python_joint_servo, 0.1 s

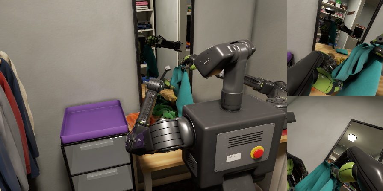R joints 79 48 -61 119 20 -37 64, 555 -58 1230, 72 49 -49, 41 27 87, 0, tips 18 47 121, 15 62 126, 4 56 125, -13 52 122, -28 53 109. L joints 49 13 -25 110 30 -75 72, 573 7 1123, 29 -78 -55, -96 -23 -18, 35, tips 15 -23 124, 21 -72 125, 4 -73 125, -12 -74 122, -27 -77 109. Torso joints 405. Base. Camera -544 412 1580, 90 -19 -40, -24 -97 -6
right.servo_j([1.373, 0.832, -1.066, 2.070, 0.353, -0.645, 1.114])
right.gripper.move(0.000)
right.move_thumb(0.018, 0.047, 0.121)
right.move_index(0.015, 0.062, 0.126)
right.move_middle(0.004, 0.056, 0.125)
right.move_ring(-0.013, 0.052, 0.122)
right.move_little(-0.028, 0.053, 0.109)
left.servo_j([0.860, 0.223, -0.444, 1.921, 0.515, -1.305, 1.259])
left.gripper.move(0.035)
left.move_thumb(0.015, -0.023, 0.124)
left.move_index(0.021, -0.072, 0.125)
left.move_middle(0.004, -0.073, 0.125)
left.move_ring(-0.012, -0.074, 0.122)
left.move_little(-0.027, -0.077, 0.109)
torso.move(0.405)
base.move(0.000, 0.000, 0.000)

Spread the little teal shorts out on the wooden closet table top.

right.move_thumb(0.019, 0.069, 0.109)
right.move_index(0.020, 0.039, 0.117)
right.move_middle(0.005, 0.049, 0.120)
left.gripper.move(0.028)
left.move_thumb(0.015, -0.025, 0.124)
left.move_index(0.021, -0.069, 0.125)
left.move_middle(0.004, -0.070, 0.125)
left.move_ring(-0.012, -0.069, 0.122)
left.move_little(-0.027, -0.073, 0.109)
